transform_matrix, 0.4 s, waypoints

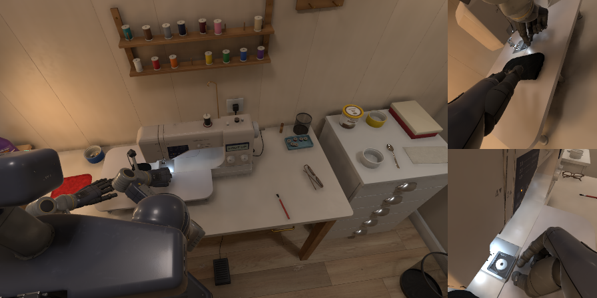R 476 -114 834, 49 9 -86, 10 -99 -5, 1, tips 16 35 124, 16 57 125, 6 44 75, -10 40 66, -21 39 60. L 363 124 842, 15 -7 -99, -70 70 -15, 29, tips 56 -104 74, 27 -144 97, 4 -153 101, -18 -145 98, -40 -123 85. Base. Camera -173 -343 1749, 64 -5 -77, -12 -99 -4
right matrix: 0.864 0.096 0.494 0.476 0.058 -0.994 0.092 -0.114 0.500 -0.050 -0.864 0.834; gripper: 0.001; thumb: 0.016 0.035 0.124; index: 0.016 0.057 0.125; middle: 0.006 0.044 0.075; ring: -0.010 0.040 0.066; little: -0.021 0.039 0.060
left matrix: -0.698 -0.701 0.146 0.363 -0.715 0.696 -0.072 0.124 -0.051 -0.154 -0.987 0.842; gripper: 0.029; thumb: 0.056 -0.104 0.074; index: 0.027 -0.144 0.097; middle: 0.004 -0.153 0.101; ring: -0.018 -0.145 0.098; little: -0.040 -0.123 0.085
base: 0.000 0.000 0.000

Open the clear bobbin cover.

right matrix: 0.864 0.096 0.494 0.478 0.058 -0.994 0.092 -0.113 0.500 -0.051 -0.865 0.834; gripper: 0.002; thumb: 0.015 0.035 0.124; index: 0.015 0.060 0.125; middle: 0.006 0.044 0.074; ring: -0.010 0.040 0.067
left matrix: -0.698 -0.701 0.146 0.363 -0.715 0.696 -0.071 0.124 -0.052 -0.154 -0.987 0.842; index: 0.027 -0.143 0.098; little: -0.040 -0.122 0.085
base: 0.000 0.000 -0.001
